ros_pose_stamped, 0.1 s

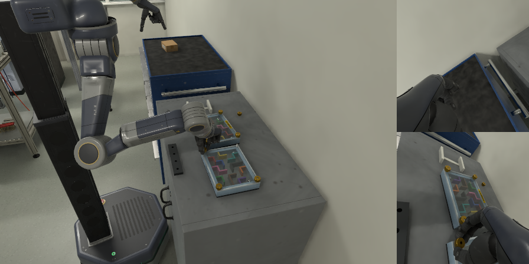R 343 -369 51, 0 0 -100, 76 65 0, 12, tips 14 32 124, 24 59 125, 6 59 125, -10 41 57, -21 41 52. L 402 291 302, 0 0 -100, -99 12 0, 71, tips 15 12 123, 15 -104 124, 6 -44 74, -10 -41 66, -21 -39 60. Base. Camera 17 -979 643, 36 72 -60, 90 -45 0
right_pose: {position: {x: 0.3430, y: -0.3685, z: 0.0509}, orientation: {x: 0.419, y: 0.908, z: -0.001, w: 0.000}}
right_gripper: {position: 0.0117}
right_thumb: {thumb_x: 0.0144, thumb_y: 0.0320, thumb_z: 0.1237}
right_index: {index_x: 0.0236, index_y: 0.0587, index_z: 0.1254}
right_middle: {middle_x: 0.0063, middle_y: 0.0588, middle_z: 0.1251}
right_ring: {ring_x: -0.0096, ring_y: 0.0409, ring_z: 0.0573}
right_little: {little_x: -0.0213, little_y: 0.0406, little_z: 0.0524}
left_pose: {position: {x: 0.4018, y: 0.2911, z: 0.3020}, orientation: {x: 0.663, y: -0.749, z: -0.001, w: 0.001}}
left_gripper: {position: 0.0712}
left_thumb: {thumb_x: 0.0150, thumb_y: 0.0123, thumb_z: 0.1228}
left_index: {index_x: 0.0150, index_y: -0.1041, index_z: 0.1242}
left_middle: {middle_x: 0.0062, middle_y: -0.0436, middle_z: 0.0744}
left_ring: {ring_x: -0.0095, ring_y: -0.0407, ring_z: 0.0660}
left_little: {little_x: -0.0211, little_y: -0.0393, little_z: 0.0598}
base: {forward: 0.0000, left: 0.0000, turn_left: 0.000}

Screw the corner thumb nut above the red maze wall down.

right_pose: {position: {x: 0.3417, y: -0.3683, z: 0.0506}, orientation: {x: 0.515, y: 0.857, z: -0.001, w: 0.000}}
right_gripper: {position: 0.0000}
right_thumb: {thumb_x: 0.0160, thumb_y: 0.0450, thumb_z: 0.1199}
right_index: {index_x: 0.0220, index_y: 0.0503, index_z: 0.1225}
right_middle: {middle_x: 0.0059, middle_y: 0.0514, middle_z: 0.1218}
right_ring: {ring_x: -0.0106, ring_y: 0.0419, ring_z: 0.0563}
right_little: {little_x: -0.0210, little_y: 0.0407, little_z: 0.0522}
left_pose: {position: {x: 0.4017, y: 0.2911, z: 0.3021}, orientation: {x: 0.663, y: -0.749, z: -0.001, w: 0.001}}
left_gripper: {position: 0.0711}
left_thumb: {thumb_x: 0.0150, thumb_y: 0.0125, thumb_z: 0.1234}
left_index: {index_x: 0.0150, index_y: -0.1058, index_z: 0.1243}
left_middle: {middle_x: 0.0062, middle_y: -0.0437, middle_z: 0.0747}
left_ring: {ring_x: -0.0095, ring_y: -0.0408, ring_z: 0.0660}
left_little: {little_x: -0.0213, little_y: -0.0393, little_z: 0.0596}
base: {forward: -0.0002, left: 0.0001, turn_left: 0.000}
